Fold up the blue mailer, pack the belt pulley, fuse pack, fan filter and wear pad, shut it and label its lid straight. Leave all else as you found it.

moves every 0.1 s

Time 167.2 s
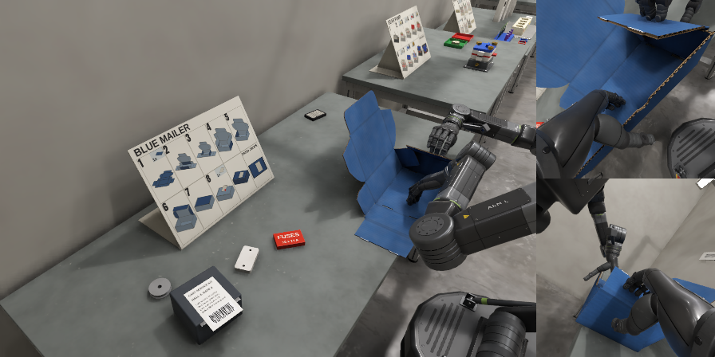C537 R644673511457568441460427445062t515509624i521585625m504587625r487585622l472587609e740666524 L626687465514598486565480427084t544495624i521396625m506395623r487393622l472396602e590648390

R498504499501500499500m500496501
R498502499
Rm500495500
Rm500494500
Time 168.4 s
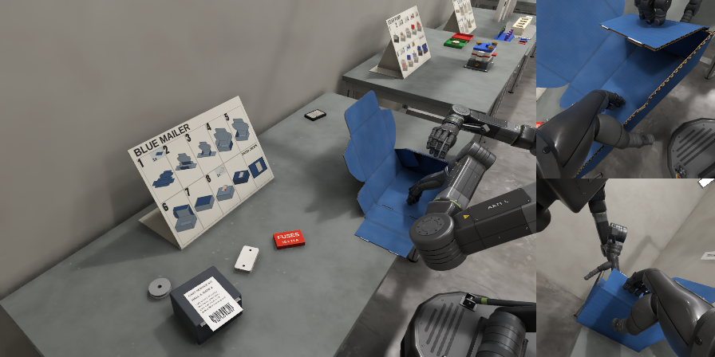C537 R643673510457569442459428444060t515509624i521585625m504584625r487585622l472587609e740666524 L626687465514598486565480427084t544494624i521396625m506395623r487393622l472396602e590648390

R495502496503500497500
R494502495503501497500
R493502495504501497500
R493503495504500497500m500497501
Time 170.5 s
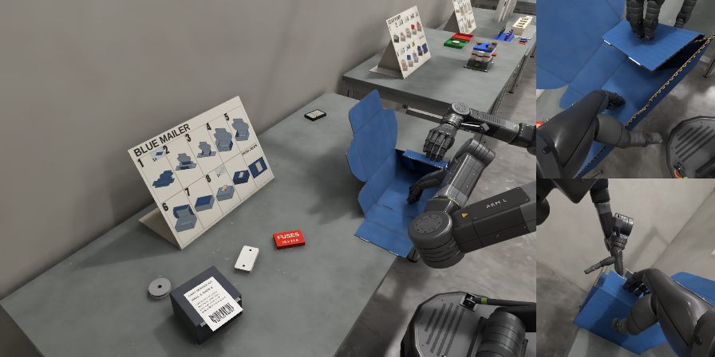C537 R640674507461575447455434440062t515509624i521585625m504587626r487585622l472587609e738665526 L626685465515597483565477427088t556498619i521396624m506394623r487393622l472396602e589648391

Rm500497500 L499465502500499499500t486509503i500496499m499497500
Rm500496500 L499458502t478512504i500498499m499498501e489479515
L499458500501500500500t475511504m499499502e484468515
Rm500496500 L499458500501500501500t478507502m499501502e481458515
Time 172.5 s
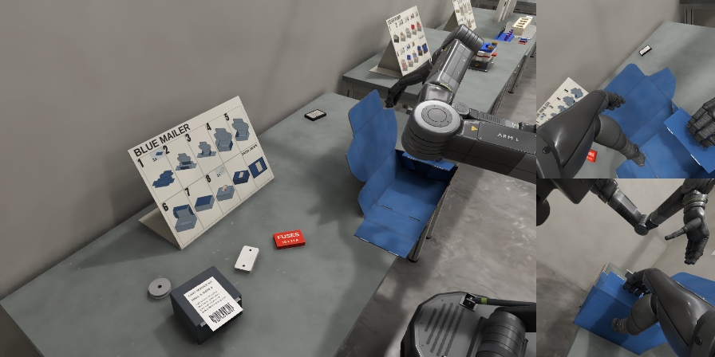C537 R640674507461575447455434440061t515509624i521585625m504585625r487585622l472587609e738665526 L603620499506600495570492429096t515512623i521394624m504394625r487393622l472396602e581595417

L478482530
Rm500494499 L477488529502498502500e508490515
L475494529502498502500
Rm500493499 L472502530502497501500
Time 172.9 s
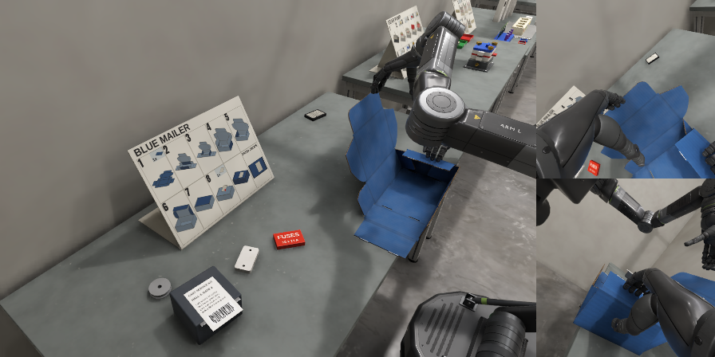C537 R640674507461575447455434439061t515509624i521585625m504585625r487585622l472587609e738665526 L594616512504600497572495431096t515512623i521394624m504394625r487393622l472396602e585591424

L470510530501497501500
L478519521
L489525510501498501500
L499527500501499500500
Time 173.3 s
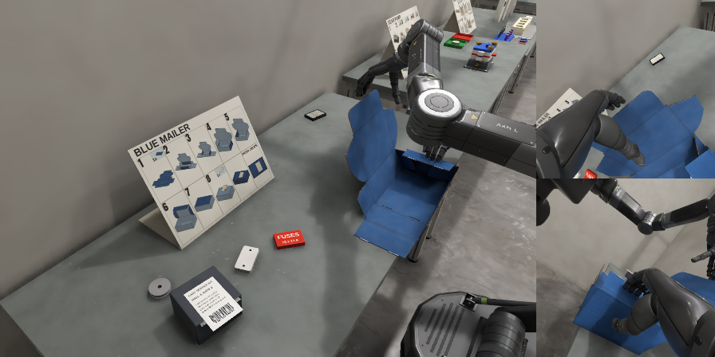C537 R640674507461575447455434440061t515509624i521585625m504585625r487585622l472587609e738665526 L586624520504600498574495433096t515512623i521394624m504394625r487393622l472396602e587595429

L504523496
Rm500493500 L507514493
L511504492e497500495
Rm500493500 L515498488500499500500
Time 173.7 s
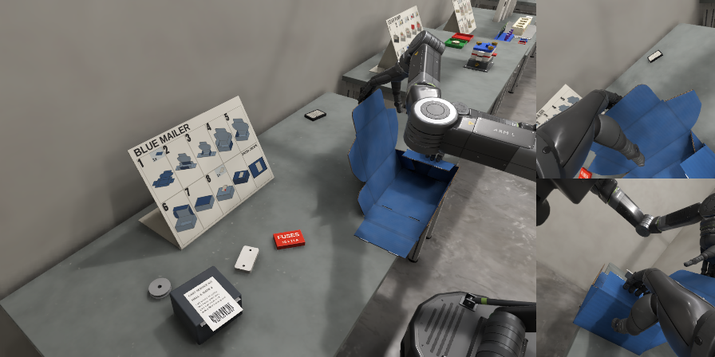C537 R640674507461575447455434440060t515509624i521585625m504585625r487585622l472587609e738665526 L589629518504600498574496433096t515512623i521394624m504394625r487393622l472396602e586598428

L519496485
L522496483500499500500
L523495483i500501500
L522494484
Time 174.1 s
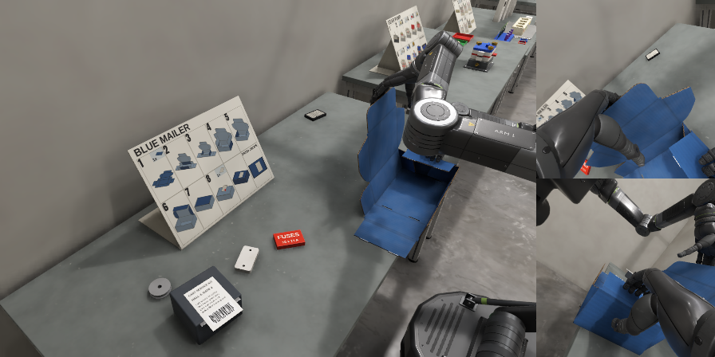C537 R640674507461575447455434439060t515509624i521585625m504584625r487585622l472587609e738665526 L598627511504600499575496434096t515512623i521394624m504394625r487393622l472396602e585598425

L521493484
L521492484
L521492484
L521493484
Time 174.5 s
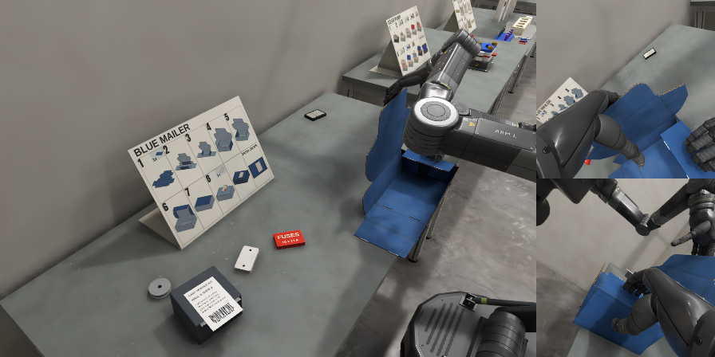C537 R640674507461575447455434439060t515509624i521585625m504584625r487585622l472587609e738665526 L606624505504600498575496434096t515512623i521394624m504394625r487393622l472396602e584597424

L522494484e500492499
L522495484e500486497
Rm500495499 L521495484e501482497
L517496486e501484497
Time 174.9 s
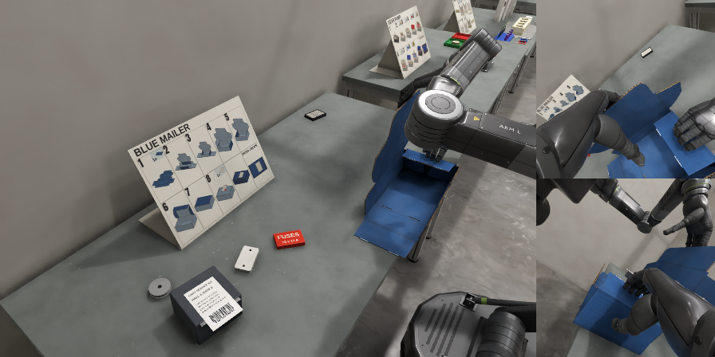C537 R640674507461575447455434439060t515509624i521585625m504583625r487585622l472587609e738665526 L615623499504600499575496434096t515512623i521394624m504394625r487393622l472396602e584592423

L512498489e501488498
L506499494e501492499
Rm500496500 L503499497
Rm500497500
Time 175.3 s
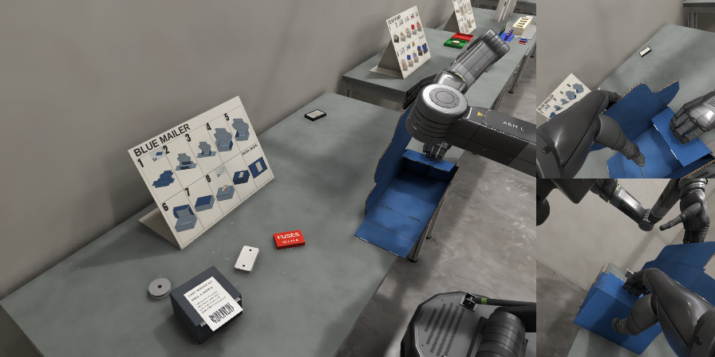C537 R640674507461575447455434439060t515509624i521585625m504583625r487585622l472587609e738665526 L617623498504600498575496434096t515512623i521394624m504394625r487393622l472396602e584589422

hold
L500499499500499500500
Rm499498500
L499499499500500500500
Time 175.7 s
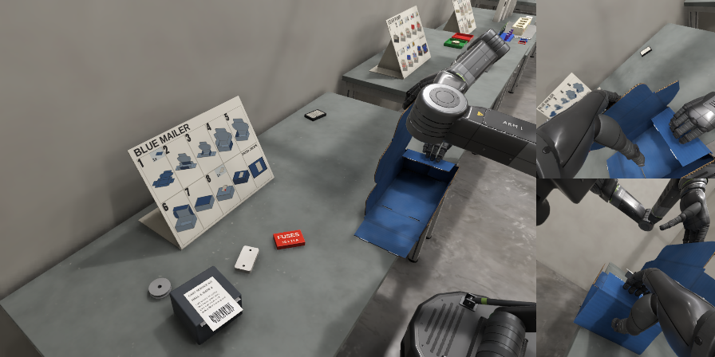C537 R640674507461575447455434439060t515509624i521585625m504583625r487585622l472587609e738665526 L617623498504600498575496434096t515512623i521394624m504394625r487393622l472396602e584589423

hold
hold
Rm500498500
hold
Rm500499501
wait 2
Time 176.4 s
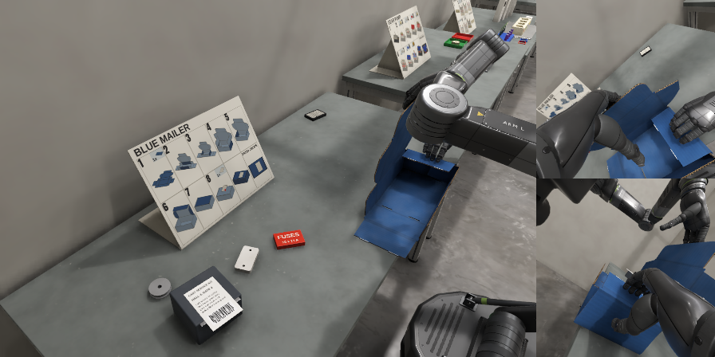C537 R640674507461575447455434439060t515509624i521585625m504584625r487585622l472587609e739665526 L617623498504600498575496434096t515512623i521394624m504394625r487393622l472396602e584589422

Rm500499500
hold
hold
Rm500500501
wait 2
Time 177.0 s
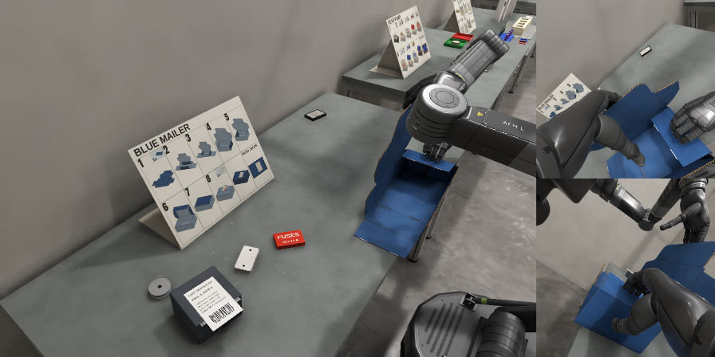C537 R640674507461575447455434439060t515509624i521585625m504585626r487585622l472587609e739665526 L617623498504600498575496434096t515512623i521394624m504394625r487393622l472396602e584589422

Rm500499500
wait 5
Rm500499499
hold
hold
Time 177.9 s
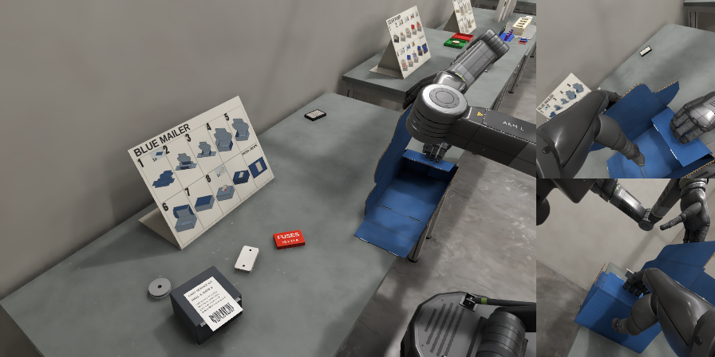C537 R640674507461576447455434439061t515509624i521585625m504585625r487585622l472587609e738665526 L617623498504600498575496434096t515512623i521394624m504394625r487393622l472396602e584589422

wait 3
Rm501498501
hold
Rm500497501
Rm500497500
hold
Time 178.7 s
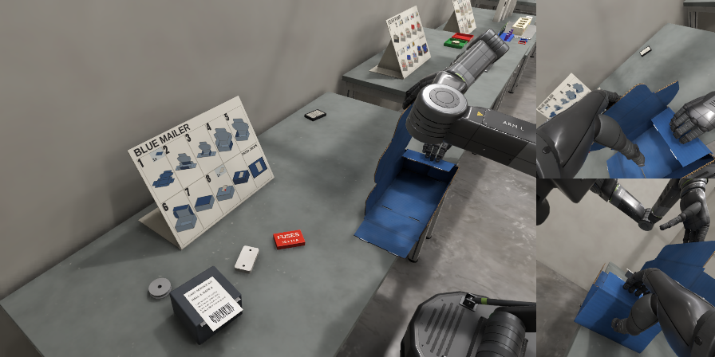C537 R640674507461576447455434439061t515509624i521585625m504585625r487585622l472587609e739665526 L617623498504600498575496434096t515512623i521394624m504394625r487393622l472396602e584589422

hold
hold
hold
Rm500497500
hold
hold
hold
hold
hold
hold
Rm500496500
hold
hold
hold
Rm500496499
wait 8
Rm500497500
hold
hold
hold
hold
hold
hold
R499500497502500499500t500505500i500495500m500499500r500495500l500496500 L502499497
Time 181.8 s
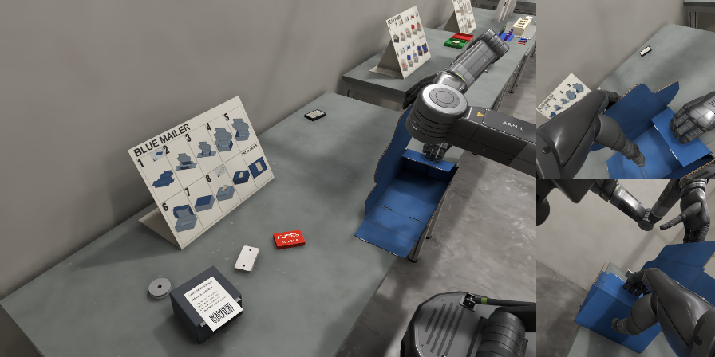C537 R640674507461576447455434439060t515509624i521585625m504585625r487585622l472587609e738665526 L617623498504600498575496434096t515512623i521394624m504394625r487393622l472396602e584589422

R497500495504500497500m500500501 L504500496e500494498
R496500494507500495500t500505500i500495500r500495500l500496500 L506500494e501489497
R495501493510500493500t500504500i500501500m500501500r500496500l500497500 L506499493e501487496
R495501494511500493500t500504500i500498500m500498500l500497500 L507499492
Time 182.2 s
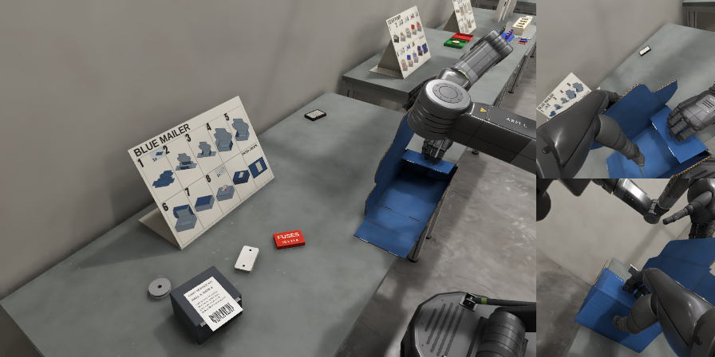C537 R639674506466581453451442435054t515514624i521581625m504585626r487580622l472582610e737662528 L619623496504600498575496434096t515512623i521394624m504394625r487393622l472396602e585585421

R497503496511500493500t500506499i500496500m500497499 L507500493
R498505498510500493500 L507501494
R499506499510500492500t500504500i500495500m500497500r500499500l500498500 L505499496
R499508499511500492500t500502500
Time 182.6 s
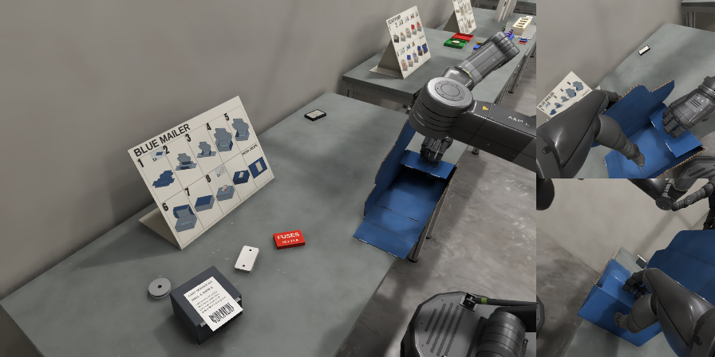C537 R638676506474590464447455428047t515520624i522581625m504583625r487578622l472579610e735659532 L622623494504600498575496434096t515512623i521394624m504394625r487393622l472396602e585585422

R500508499511500492500 L500499498i500502500
R500508499509500493500 Li500503501
R500506499507500495500t500503500i499494500m500496500r500499500l500498500 Li500504501
Rt499496500i500499500m500495500r501500500l500501500 Li500499500
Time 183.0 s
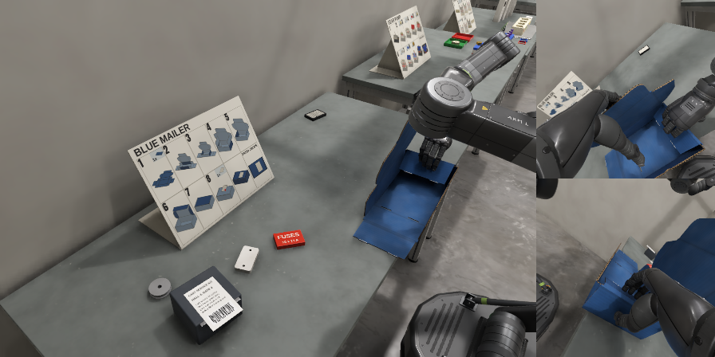C537 R639678506482595475444469424042t516522624i521577625m504581625r487577622l472578610e733657534 L622623494504600498575496434096t515512623i521397624m504394625r487393622l472396602e585585421

Ri500499500m500496500r501500500 Li500498500
Rr500501500
Ri500499501m500498500r499500500 Li500499500
hold
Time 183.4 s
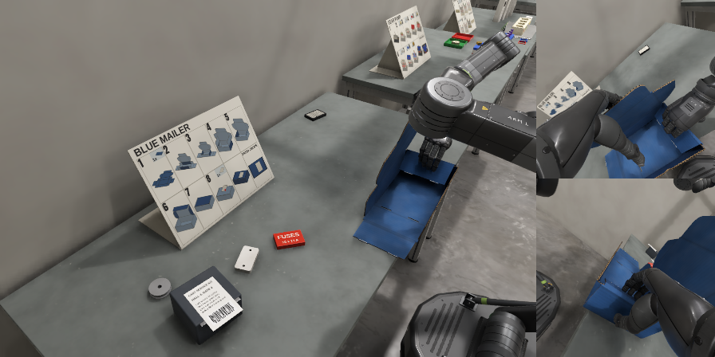C537 R639678506482595476443470423045t515518624i521578625m504578625r488577622l472579610e733657534 L622623494504600498575496434096t515512623i521394624m504394625r487393622l472396602e585585421

hold
Rm500498500
Ri500498500m500497500
L501499498
L501499497
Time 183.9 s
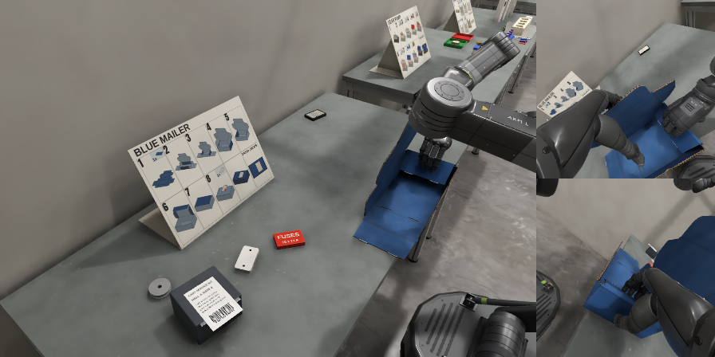C537 R639679506482595476443470423045t515517624i521577626m504577625r487577622l472579610e733657534 L622623494504600498575496434096t515512623i521394624m504394625r487393622l472396602e585585421

hold
Ri499498499
hold
hold
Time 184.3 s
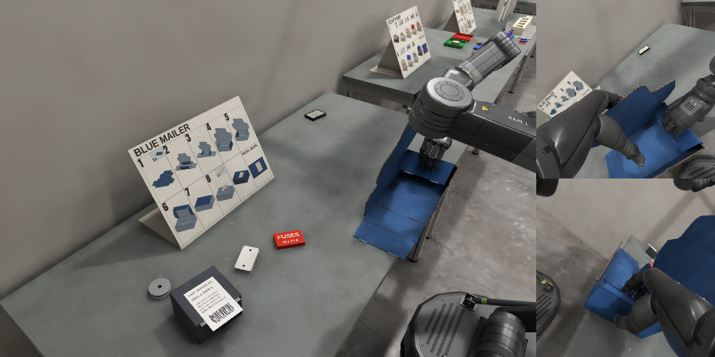C537 R639679506482595476443470423044t515517624i521576625m504577625r487577622l472579610e733657534 L622623493504600498575496434096t515512623i521394624m504394625r487393622l472396602e585585421

hold
R500501499502500499500t500505501i501500500m500499500r500494500l500496500
R500502499504500497500t500510501r500490500l500490500
R500503499506500496500t501507500i500497500m500498500r500495500l500495500
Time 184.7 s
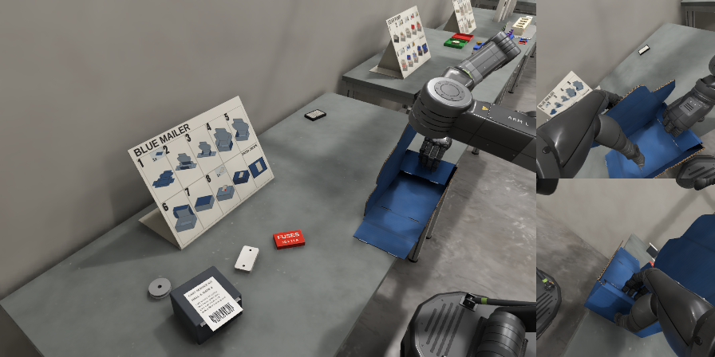C537 R639679506484596478443472423040t515521625i521576625m504576625r487573622l472575610e732657535 L622623494504600498575496434096t515512623i521394624m504394625r487393622l472396602e585585421

R500503499507500495500t501503499
R500504499508500494500t501504499i500493500m500494500r501498499l501498500
R500505499508500494500t500504499
R500505499507500495500r500499500
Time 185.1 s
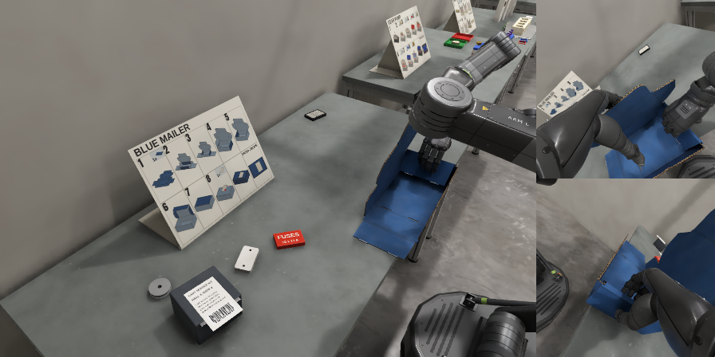C537 R639680506490599487442484420031t516526624i521572625m504573625r488571621l473571610e729655536 L622623493504600498575496434096t515512623i521394624m504394625r487393622l472396602e585585421

R500504500505500496500
Rm500498500
hold
R501503500501500499500
hold
Rr500499500
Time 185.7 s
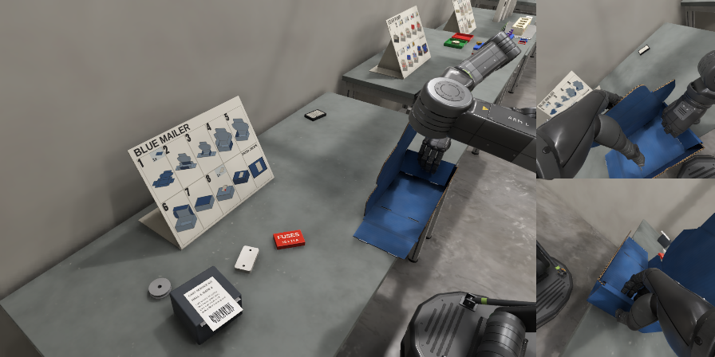C537 R639680506493599491441489420030t515526624i521572625m504572625r487571621l473570610e727655537 L622623493504600498575496434096t515512623i521394624m504394625r487393622l472396602e585585421

R501504501502500498500
R501504501503500497500
R501504502505500497500
R501505502505500496500
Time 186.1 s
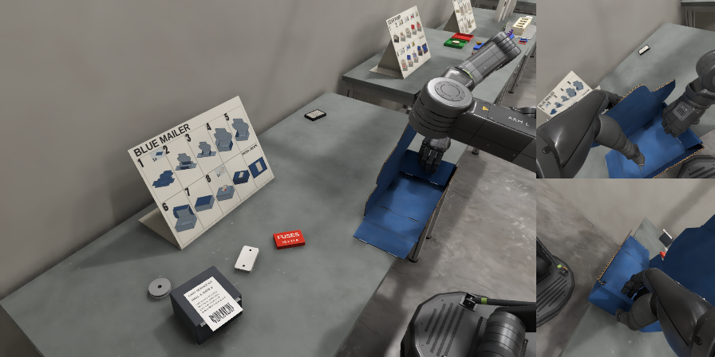C537 R639680506495600494441492419030t515527624i521572625m504572625r487570621l473570610e726654537 L622623493504600498575496434096t515512623i521394624m504394625r487393622l472396602e585585421

R501505503505500496500
R501505502505500496500t501502500
R501505502505500496500
hold
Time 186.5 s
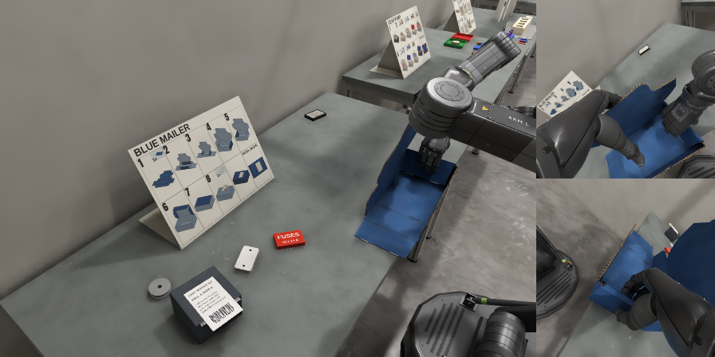C537 R639681507499600499441499419030t516527624i521571625m504572625r487570621l473570610e724654538 L622623493504600498575496434096t515512623i521394624m504394625r487393622l472396602e585585421

R501503501
hold
Rt500502499
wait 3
R501502502
R501502503
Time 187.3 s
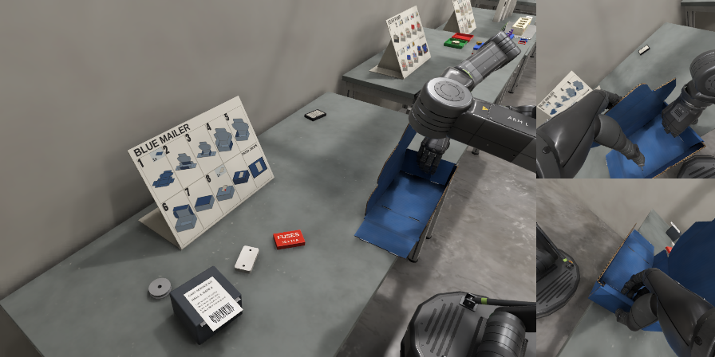C537 R639681507500600500441500419030t516526623i521571625m504572625r487570621l473570610e724653538 L622623493504600498575496434096t515512623i521394624m504394625r487393622l472396602e585585421

R500501504500499500500
hold
R500500502
Rt500503500r500499500
Rm500498499
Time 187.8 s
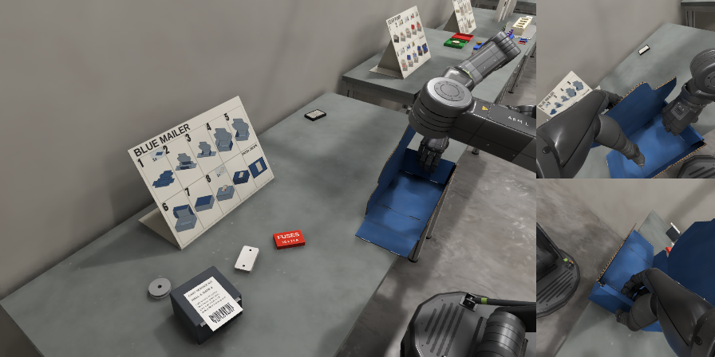C537 R639681509500600500442500419030t516526624i521571625m504572625r487570622l473570610e724653538 L622623493504600498575496434096t515512623i521394624m504394625r487393622l472396602e585585421

Rt500505499i499496499m500497499l500498500
Rt500506499i499495499m500496499l500497500
Rt500507498
Rt501508498i500495499r500499500
Rt501509498i500494499m500496499r500498500
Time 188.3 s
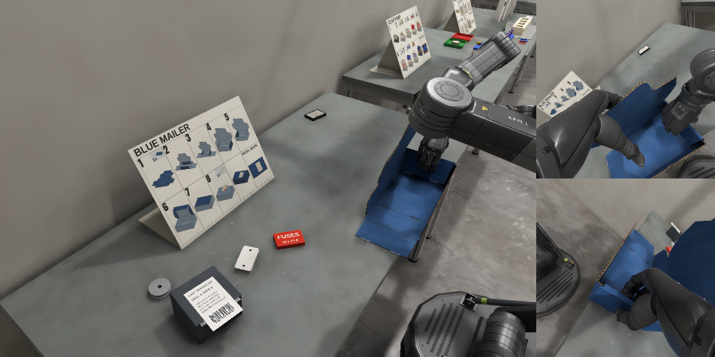C537 R639681509500600500442500419028t516527623i521570625m504571625r487570622l473567610e724653538 L622623494504600498575496434096t515512623i521394624m504394625r487393622l472396602e585585421

Rt501510498
Rt501510498i500493499m500495499
Rt501512497i500493499m500495499r500498499
Rt501513497i499492499m500494499r500497499
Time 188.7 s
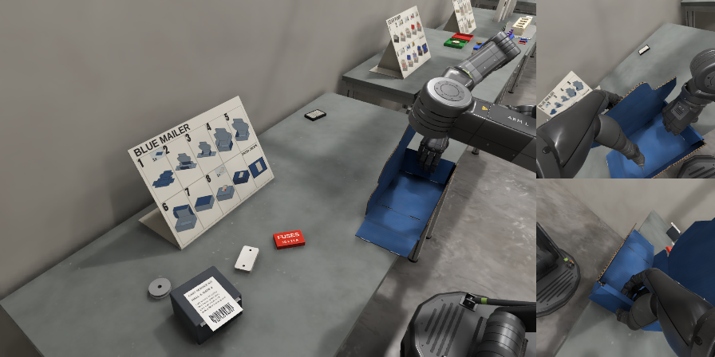C537 R639682509500600500442500419026t516528623i521569625m504570625r487568621l473567610e724653538 L622623494504600498575496434096t515512623i521394624m504394625r487393622l472396602e585585421

Rt501514496i499491498l500499500
Rt501516496i499490498m500493499
Rt501517495i500490497m500493498l500498500
Rt499511501i501491500m500490501r500488499l500497500
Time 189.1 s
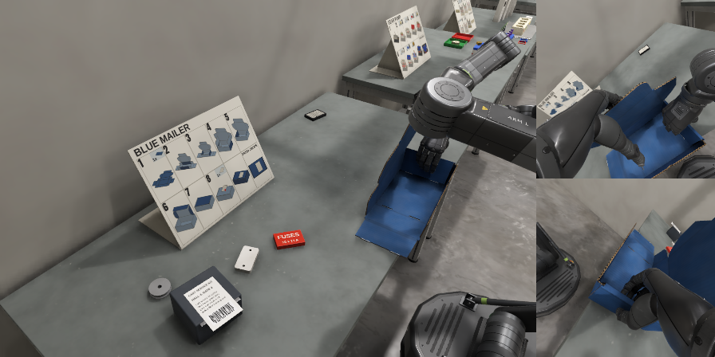C537 R639682509500600500442500419024t515529623i521568625m504569626r487567621l473565610e724653538 L622623494504600498575496434096t515512623i521394624m504394625r487393622l472396602e585585421

Rt498512502i501490500m500482492r501487497
Rt497509502
Rt497518498r501492497
Rt499532492i500494499m501491495r500497499
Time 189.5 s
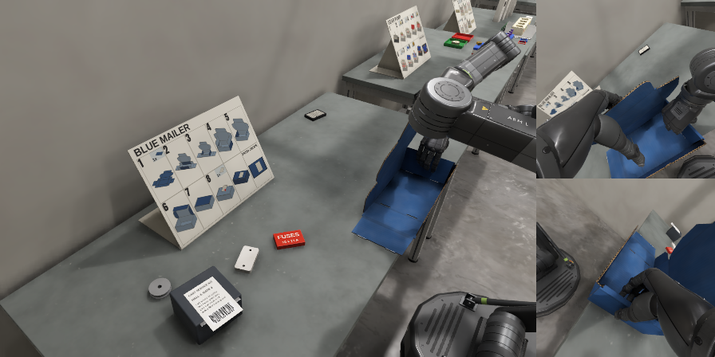C537 R639681509500600500442500418022t514525628i522563626m503561623r487559620l473563610e723653538 L622623493504600498575496434096t515512623i521394624m504394625r487393622l472396602e585585421

Rt499538489i500493499r500498500
Rt498536490i500492499m501492497
L500499499
Rt495514495
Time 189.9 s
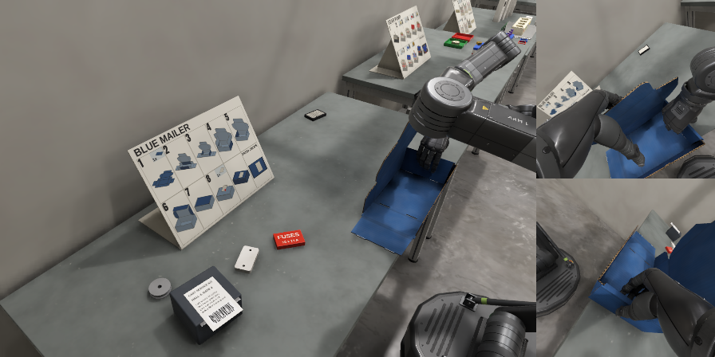C537 R639681509500600500442500419019t514529628i523564628m503563624r487561621l473563610e724653538 L622623494504600498575496434096t515512623i521394624m504394625r487393622l472396602e585585421

Rt493510495
Rt492508495
Rt493516493
Rt496528490
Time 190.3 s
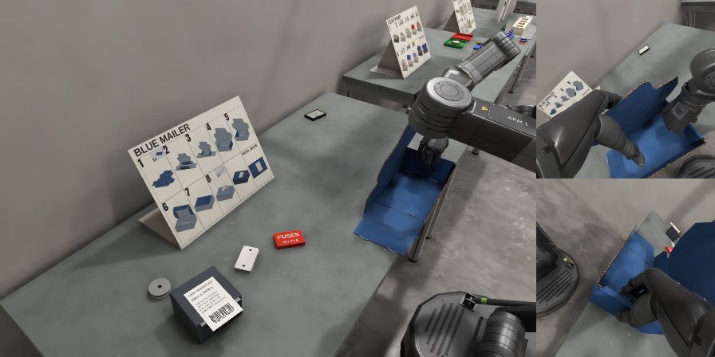C537 R639681509500600500442500419020t511525626i522561627m503560623r487558620l473563610e724653538 L622623494504600498575496434096t515512623i521394624m504394625r487393622l472396602e585585421

Rt499539485i500495499
hold
hold
Rt497519497
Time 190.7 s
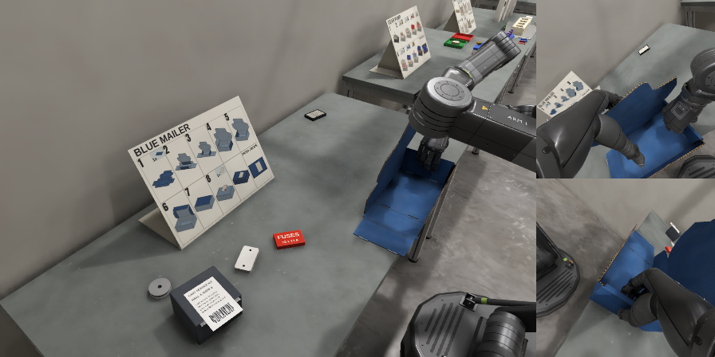C537 R639681509499600500442499419018t511529625i523563628m503562623r487560621l473563610e724653538 L622623494504600498575496434096t515512623i521394624m504394625r487393622l472396602e585585421

Rt499524495
R500501498501500499500
R500501498503500498500t502533490
R500501498505500497500t504540485
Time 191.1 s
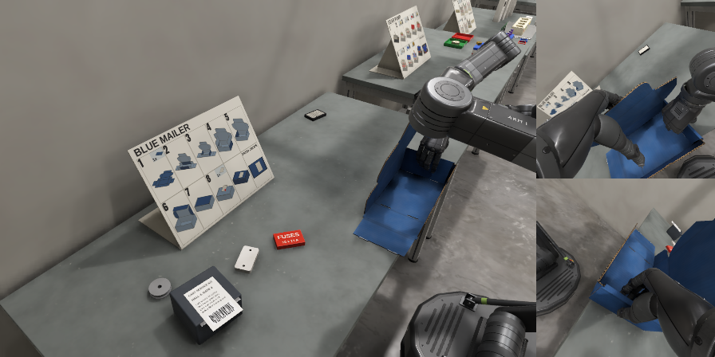C537 R639681509501600502441502419017t511530627i523563628m503562624r487561621l473563610e723653538 L622623494504600498575496434096t515512623i521394624m504394625r487393622l472396602e585585421

R499502497505500496500t504540485
R499502496505500496500
R499502496506500495500
R499502496506500495500
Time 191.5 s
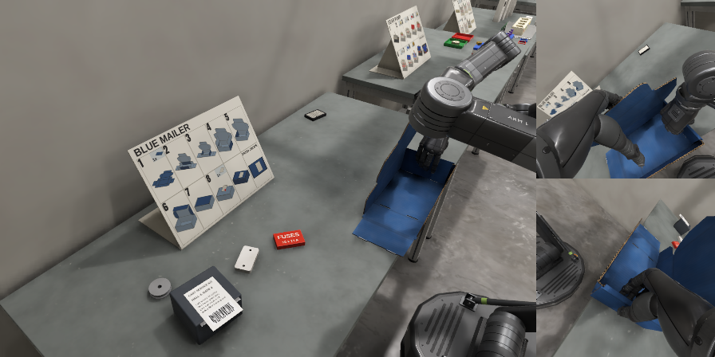C537 R639681509506599509442511419017t512532627i523564628m503563623r487561621l473563610e720652539 L622623494504600498575496434096t515512623i521394624m504394625r487393622l472396602e585585421

Rt498510496
Rt500516493
R500502498502500499500t500517493
R501501499t501525491
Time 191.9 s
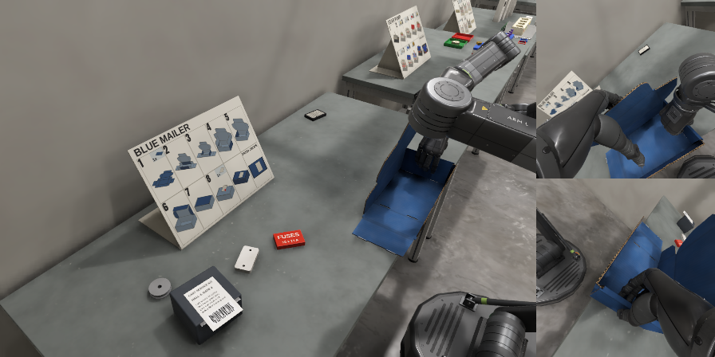C537 R638682508507599511442513419017t511528626i523561627m504560622r487558620l473563610e718652539 L622623494504600498575496434096t515512623i521394624m504394625r487393622l472396602e585585421

Rt504535487m500494498r500499500
Rt505539485
hold
hold
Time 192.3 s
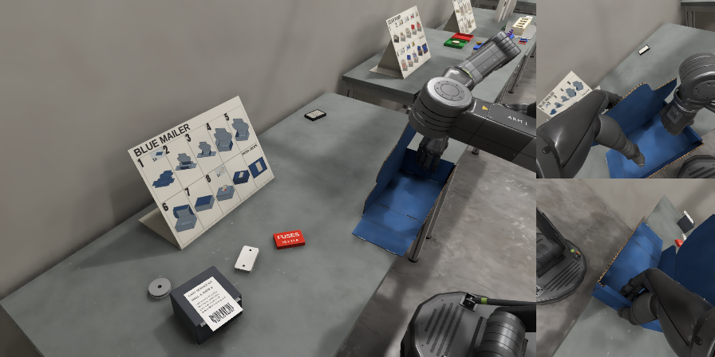C537 R639682509507599511442513419016t512532625i523563628m503562623r487560621l473563610e718652539 L622623494504600498575496434096t515512623i521394624m504394625r487393622l472396602e585585421

hold
L500490498t500492502i500505501m500506500r500505500l500503502
L500480499501500501500t500486502i500510501m500511500r500511500l501508504e503481496
L500473499502500502500t500486501i500513501m500513500r500511500l501509505e506470494
L502473497502499503500t500494502i500503501m500501501r500506500l500505503e506473494
